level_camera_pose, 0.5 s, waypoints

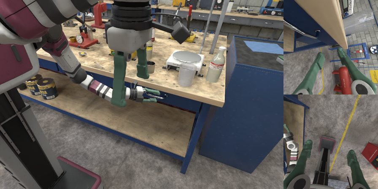R -15 185 283, 0 100 0, -41 0 -91, 100. L 94 542 718, 95 25 21, 25 -97 0, 38. Camera 1379, 2 59 80, 100 -3 0
R496546321500600500459500409100 L524636429595525521525403500038

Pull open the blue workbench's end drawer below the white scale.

L518645432569531565519405526038
